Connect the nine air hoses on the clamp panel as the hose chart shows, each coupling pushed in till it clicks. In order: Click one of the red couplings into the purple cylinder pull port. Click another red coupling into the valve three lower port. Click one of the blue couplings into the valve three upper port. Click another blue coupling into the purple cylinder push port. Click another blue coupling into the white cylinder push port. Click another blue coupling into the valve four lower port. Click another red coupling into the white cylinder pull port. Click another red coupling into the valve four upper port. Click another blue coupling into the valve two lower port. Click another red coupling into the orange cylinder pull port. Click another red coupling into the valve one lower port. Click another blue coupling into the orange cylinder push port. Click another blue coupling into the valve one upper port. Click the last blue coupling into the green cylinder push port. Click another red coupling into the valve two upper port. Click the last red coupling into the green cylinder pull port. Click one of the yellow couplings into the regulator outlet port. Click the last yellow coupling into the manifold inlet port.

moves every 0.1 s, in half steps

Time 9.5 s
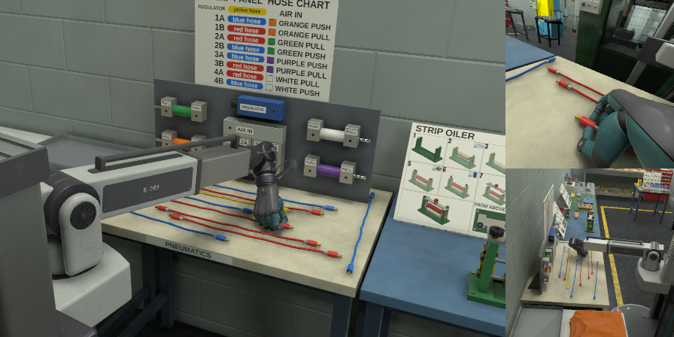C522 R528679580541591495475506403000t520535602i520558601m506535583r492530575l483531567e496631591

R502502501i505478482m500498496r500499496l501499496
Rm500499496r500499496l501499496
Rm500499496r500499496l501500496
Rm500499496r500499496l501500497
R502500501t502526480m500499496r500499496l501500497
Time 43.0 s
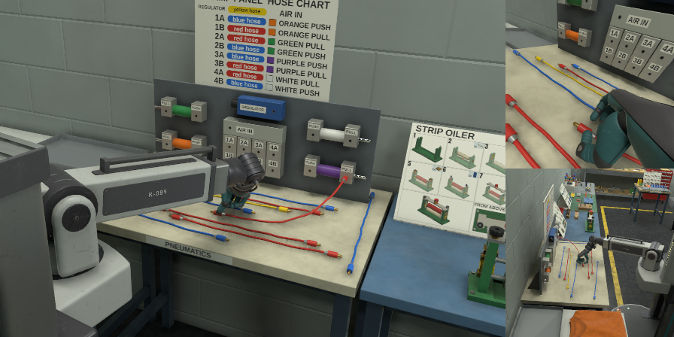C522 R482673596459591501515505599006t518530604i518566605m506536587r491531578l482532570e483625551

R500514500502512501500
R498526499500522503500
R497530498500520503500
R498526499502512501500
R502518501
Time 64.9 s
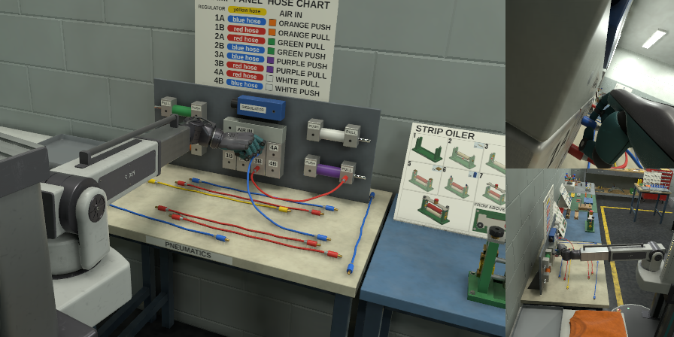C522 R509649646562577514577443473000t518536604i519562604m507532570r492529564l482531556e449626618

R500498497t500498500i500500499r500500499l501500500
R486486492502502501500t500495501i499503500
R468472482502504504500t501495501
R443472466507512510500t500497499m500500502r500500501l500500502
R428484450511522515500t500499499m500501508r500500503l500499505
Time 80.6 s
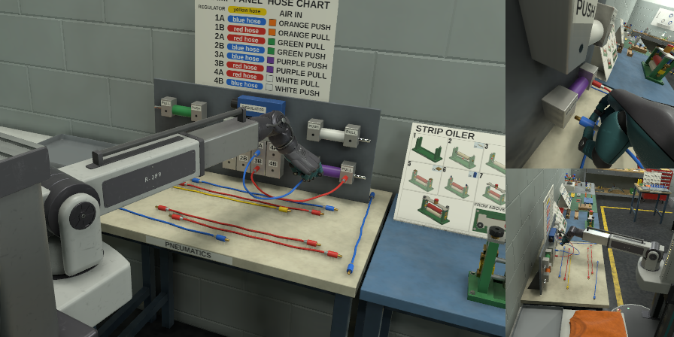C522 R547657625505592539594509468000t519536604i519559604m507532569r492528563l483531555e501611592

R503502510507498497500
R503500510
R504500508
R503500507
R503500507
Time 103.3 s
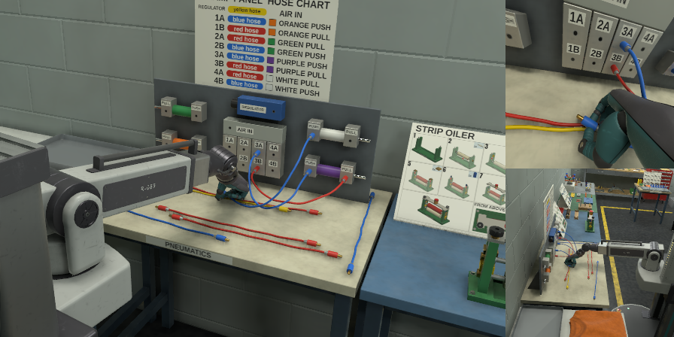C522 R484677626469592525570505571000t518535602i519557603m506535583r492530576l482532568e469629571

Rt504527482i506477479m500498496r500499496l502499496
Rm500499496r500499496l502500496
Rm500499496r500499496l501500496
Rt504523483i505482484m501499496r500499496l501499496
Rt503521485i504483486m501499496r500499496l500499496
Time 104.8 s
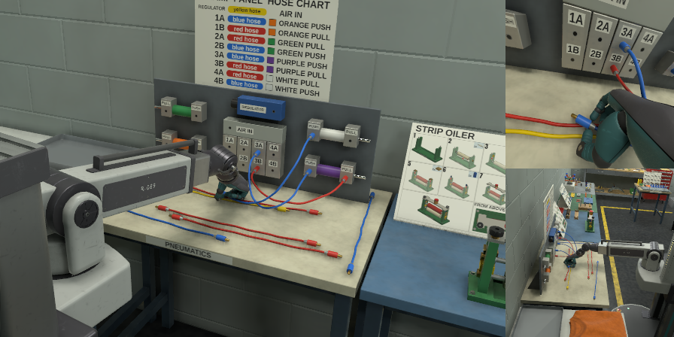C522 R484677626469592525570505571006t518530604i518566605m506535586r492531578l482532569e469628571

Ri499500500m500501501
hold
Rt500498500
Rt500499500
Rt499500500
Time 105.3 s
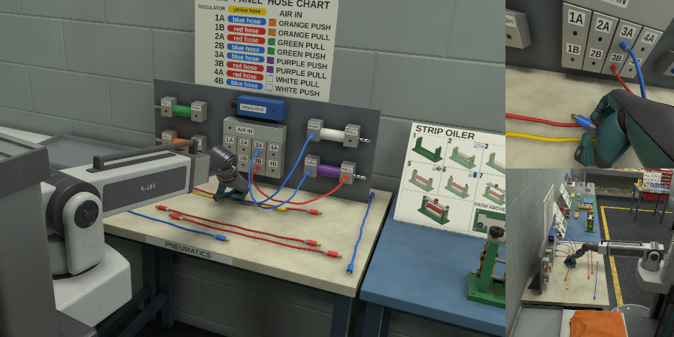C522 R484677626469592525570505571010t518526603i518566605m506536587r492531578l482532570e469628571

R500490500t499501500
R500466500t499502500
R502452501t500503500
R502454501500498500500
R502468501t501502501
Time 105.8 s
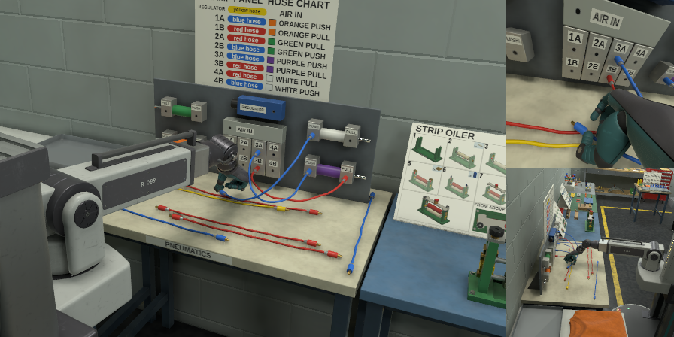C522 R484668626469592524570505572007t517529603i518566605m506536587r492531578l482532570e469622571

R502484501
hold
hold
R498490506499504502500
R495482511499508502500
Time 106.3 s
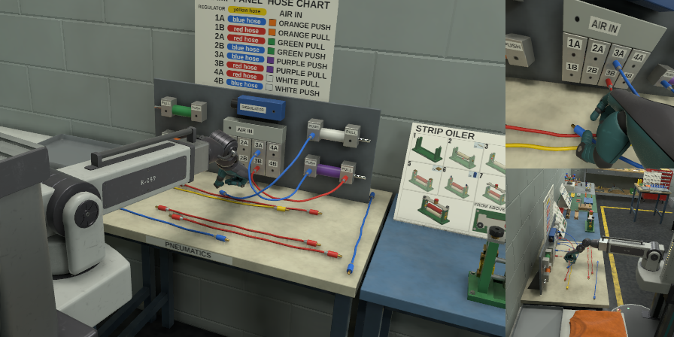C522 R484666627469592525571505570006t518530604i518566605m506536587r492531578l482532570e468620571

R495498516500510503500
R500524517503510502500
R503540512
R504538505501504498500
R502524501
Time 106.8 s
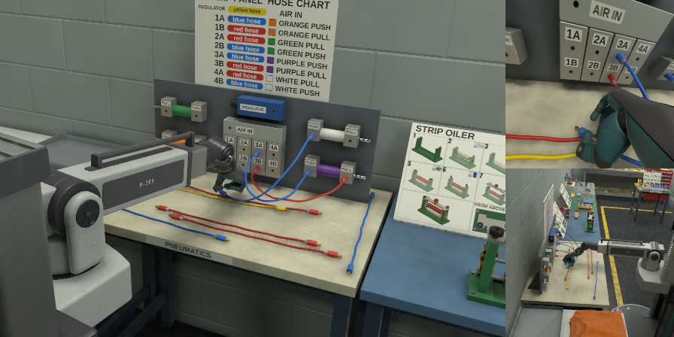C522 R484672630470591528575505566006t518530604i518566605m506536587r492531578l482532570e467624574

R500508500500500500500
hold
hold
R496496502497510500500
R493492503494524498500
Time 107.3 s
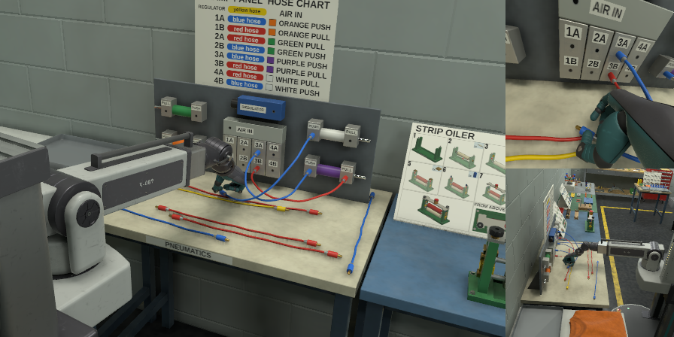C522 R483672630471591528578506562006t518530604i518566605m506536587r492531578l482532570e466624574

R491490499491536496500
R493490493489540495500
R500498490486534492500
R507508490485522489500
R506520495490510493500
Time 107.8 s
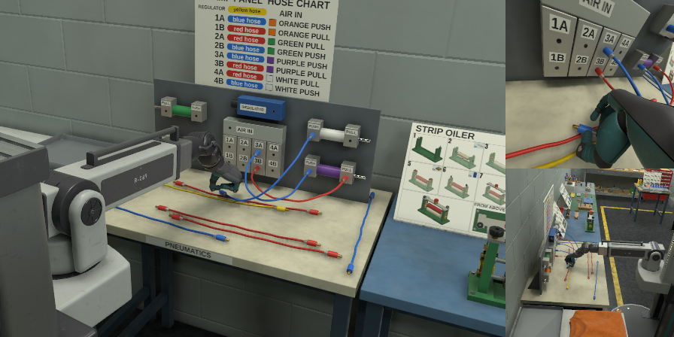C522 R483672628484596525592505539006t518530604i518566605m506536587r492531578l482532570e456622578

R501524498
R503524500
R503520500
R503516500
R502508501
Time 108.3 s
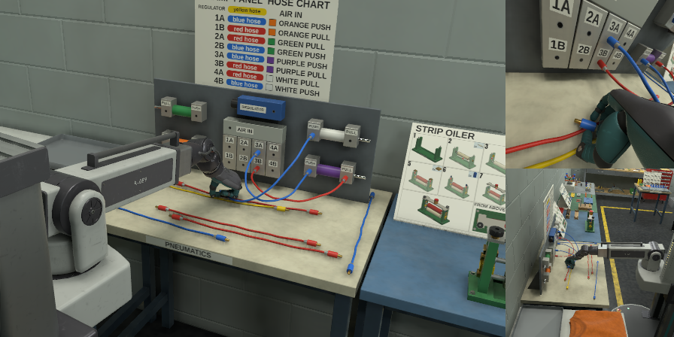C522 R483677628485596524592505538006t518530604i518566605m506536587r492531578l482532570e455626579

R502504501
hold
hold
Rm500501500
Rt500501500i500499500
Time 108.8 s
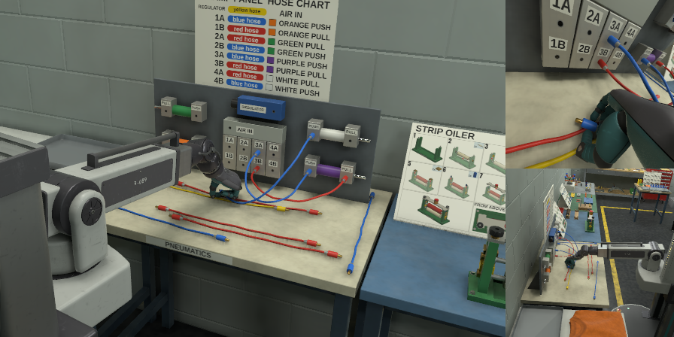C522 R483677628485596524592505538006t518530604i518566605m506536586r492531578l482532570e455626579

Rt500504500i501495500
Rt500504500
Rt500504500i501495499
Ri501495499
Rt500502497i500495497m500499500
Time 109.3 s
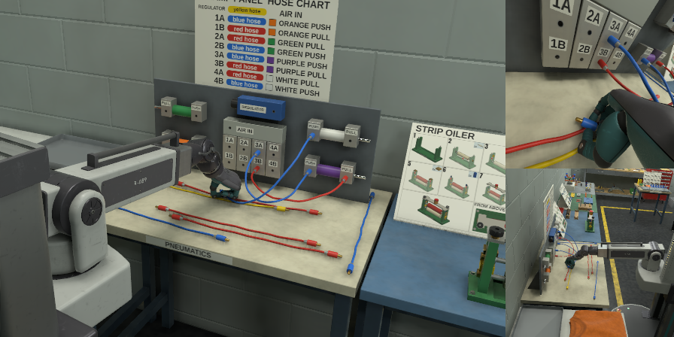C522 R483677628485596524592505538000t518534605i519560605m506537587r492531578l482532570e455626579

Rt502513491i503486490m500498497r500499496l501500498
Rt503524484i505478482m500498496l501499496
Rt504526482i506478480m500498496r500499496
Rt503526482i506477480m500498496r500499496l501499496
Rt504527482i506477480m500498496r500499496l502500496
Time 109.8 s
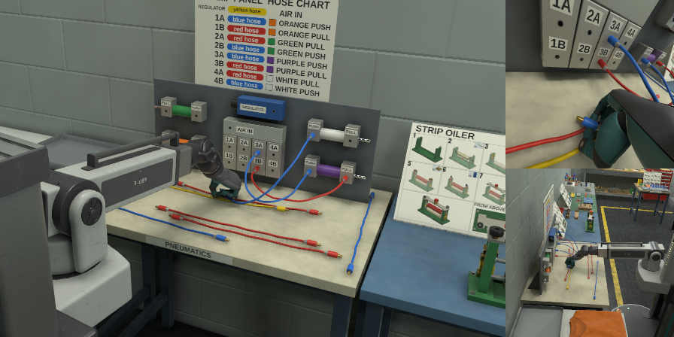C522 R483677628485596524592505538000t518536603i519557603m506534582r492530574l483531565e455626579

Rm500499496r500499496l502500496
Rt504526481i506476479m500499496r500499496l501500496
R500496500m500499496r500499496l500499497
R500476497499502502500t504526479i506476478m500499496r500499496l500500497
R496452495499506502500m500499496r500499496
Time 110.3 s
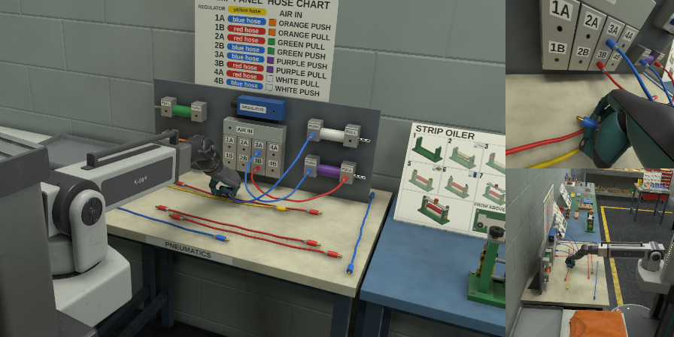C522 R482674627484596524593506537000t518537603i519558604m507532575r492528568l484530558e455625579

R489426487500514507500
R482408480500522510500t504526480m500500497r500500497l500500499
R482402474501530516500
R487402471502538521500
R506410472501542526500m500501498r500501498
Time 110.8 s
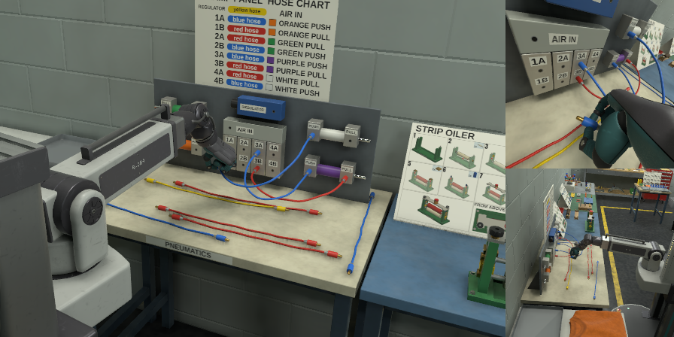C522 R478653622480594529597516517000t518537604i519558604m507532571r492528565l483531557e452605577

R526420477503542527500
R553436484503540530500
R574452490504538532500
R590474498505532534500
R597492506507530532500
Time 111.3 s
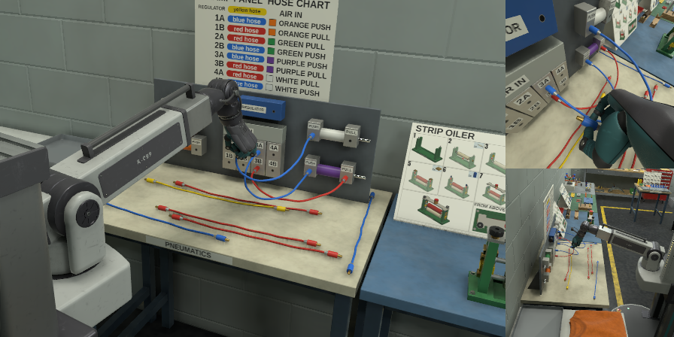C522 R494637619466584543588544483000t518537604i519558604m507533570r492529565l483531557e469590578

R594518514508526533500
R585542519510522534500
R567564526511518535500
R550578534513514534500
R537586544513510529500
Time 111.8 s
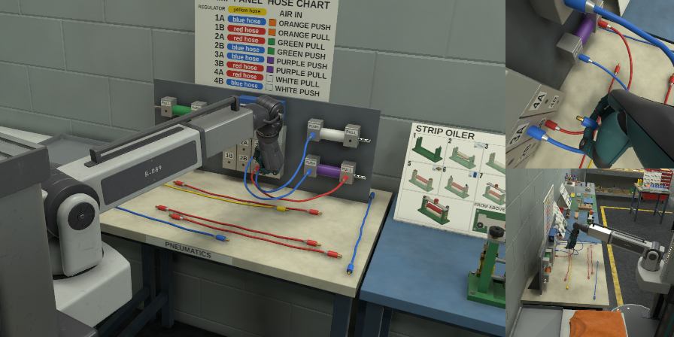C522 R512651626451566556567570475000t518537604i519558604m507533570r492529565l483531557e497600583

R528578550511508523500
R522558551507504515500
R517534545503502507500
R509516529
hold
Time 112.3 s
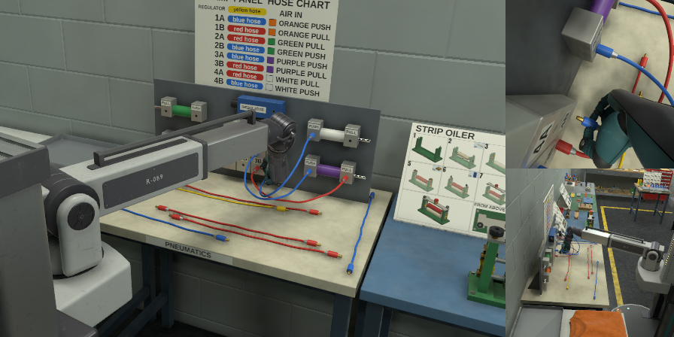C522 R516661637446559560559578476000t518537604i519558604m507533570r492529565l483531557e507612591

hold
hold
R501502508499500502500
R500504517495498504500
R500504517
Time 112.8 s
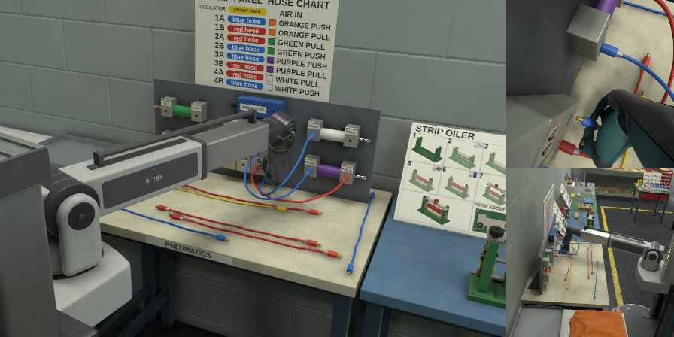C522 R516662639445559559558578475000t518537604i519558604m507533570r492529565l483531557e508612594

R502502511
R504500508
R504500508
R503500507
R503498510
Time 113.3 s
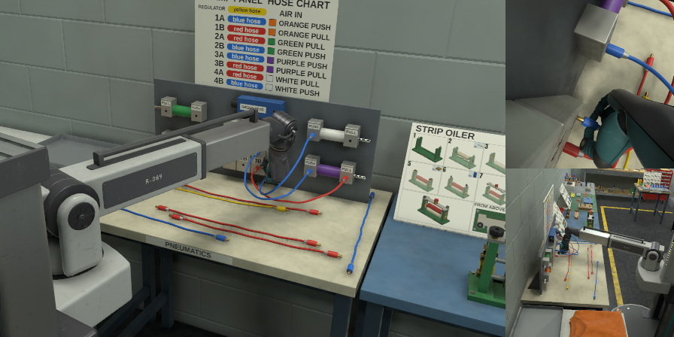C522 R516662640445560559558578475000t517537604i519558604m507533570r492529565l483531557e509612596

R503498512
R504498515
R504498518
R504498518
Ri506475477r499500498
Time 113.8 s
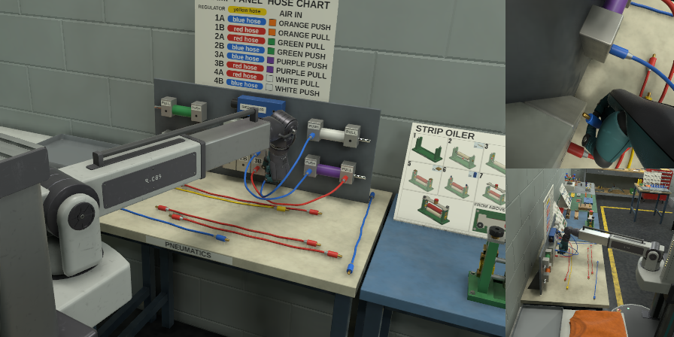C522 R516662642445559559558578475000t517543600i520551600m506532569r492529565l483531557e509612598

R503500510t505523483i505481481
hold
Rt505521484i505481482r500500498
Rt504517487i504483485m500500499l501501499
Rt504514490i504485487
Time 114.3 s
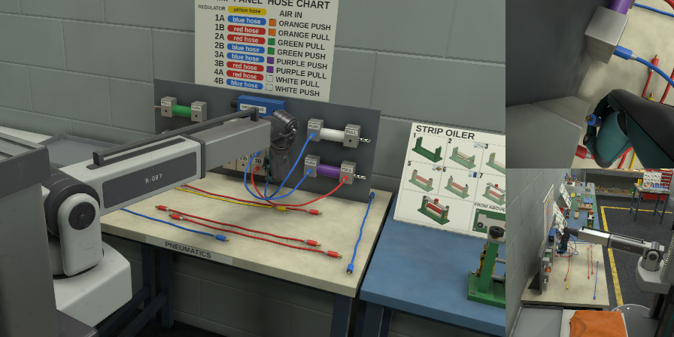C522 R517662643445560559558578475000t516544601i520552602m507532569r492529564l483531556e509612599

Rt504517488i504483485l501500500
Rt505519485i505481482m501500500
Rl500500501
R501498498t506522481i506479478m500500501
R496494482500498500500t505520483i505480480m499500500l501500500
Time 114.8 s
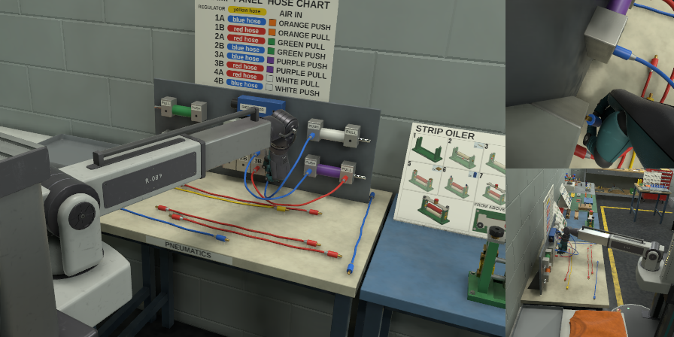C522 R517662643445560559558578475000t516544601i520552602m507532569r492529563l483531556e509612599

R490492473498496499500t505516487i505484484m500499498r500499497l501500498
R494496481t503512491i504488488
Rt504514489i504485486
Rt504512491i504487488r500500499l500500501
Rt503509495i503490492m500500501r500501500
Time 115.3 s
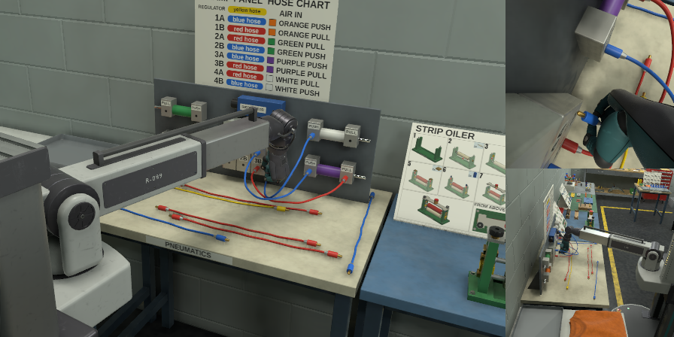C522 R515661639444560557559577476000t516544601i520551601m507531567r492528561l483531554e508611596

Rm500501502l500500502
Rr499501501
R497494490500498500500l501500502
R491486471500494497500t503510495i502489492
R486476458501486496500
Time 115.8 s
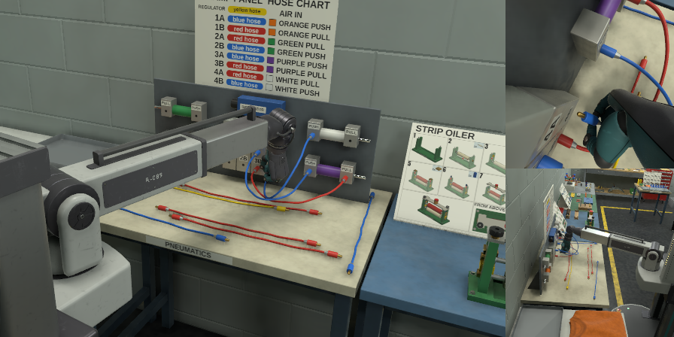C522 R515660637444561556560577477000t516543601i520552602m507532569r492529563l483531556e507610593

R485466452500474493500
R487460456501464488500
R490460466502460487500t504512493i503488490
R489466475502460487500
R487468481504460488500t503511494i502489491
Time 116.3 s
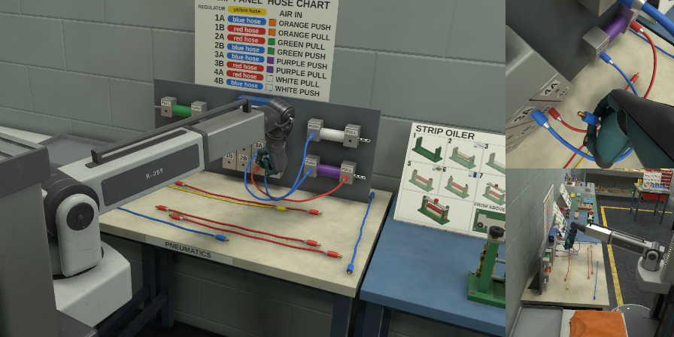C522 R510650626436567537572569500000t516543601i520551602m507532569r492529563l483531556e505602585

R483470483505460489500t504512493i503488490
R481472486505460489500t504515491i503486488l501500501
R477474491507460490500t505517488i504484485m500500501
R470478493508458489500t505518487i504483484
R465482494510458490500t506520485i505482482
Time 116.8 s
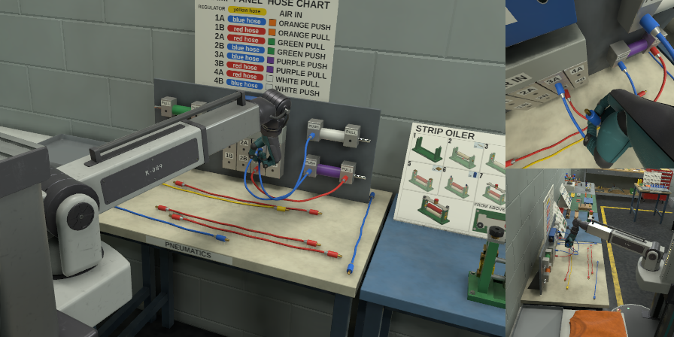C522 R504643622433573517573560532000t516544601i520551602m507532570r492529563l483531556e501596583

R461486496510460490500t506522483i505480480
R461492496510462490500t507523480i506479477
R456496496513462489500
R454502496513462489500
R452508495513462489500i506479478
